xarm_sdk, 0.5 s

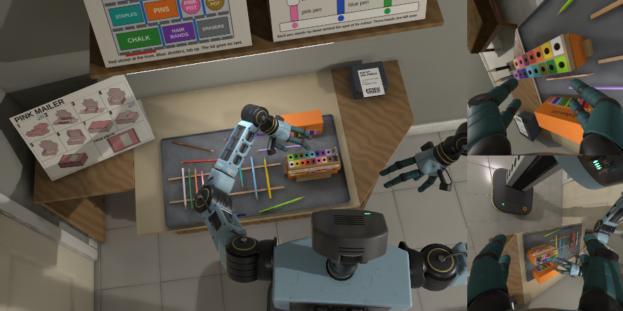R 319 -188 374, -23 55 -80, -12 80 59, 112, tips 19 -66 131, 19 66 131, -19 66 131, -19 -66 131. L 529 107 142, -7 -59 -80, 16 79 -60, 78, tips 19 46 130, 19 -48 131, -19 -47 131, -19 48 131. Base. Camera -169 115 1729, 38 12 -92, 6 -99 -10
right.set_servo_cartesian([319.2, -187.8, 373.8, 143.7, -6.5, -166.5])
right.set_gripper_position(850)
right.move_thumb(18.6, -66.0, 131.1)
right.move_index(18.6, 65.8, 131.2)
right.move_middle(-18.6, 65.8, 131.2)
right.move_ring(-18.6, -65.9, 131.1)
left.set_servo_cartesian([529.5, 106.9, 141.7, -143.3, 2.5, 170.2])
left.set_gripper_position(592)
left.move_thumb(18.5, 45.7, 130.0)
left.move_index(18.6, -48.2, 131.0)
left.move_middle(-18.6, -47.2, 130.6)
left.move_ring(-18.6, 47.7, 130.9)
base.move(0.0, 0.0, 0.0)

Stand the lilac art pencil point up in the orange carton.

right.set_servo_cartesian([319.4, -188.1, 373.6, 143.8, -6.5, -166.5])
right.move_thumb(18.6, -65.8, 131.2)
right.move_index(18.6, 65.7, 131.2)
right.move_middle(-18.6, 65.7, 131.2)
right.move_ring(-18.6, -65.7, 131.2)
left.set_servo_cartesian([547.1, 216.2, 126.9, -167.3, 10.2, 130.4])
left.set_gripper_position(246)
left.move_thumb(18.6, 21.4, 109.2)
left.move_index(18.6, -25.3, 109.4)
left.move_middle(-18.6, -24.6, 109.4)
left.move_ring(-18.6, 24.6, 109.7)
base.move(0.0, -0.1, 0.0)
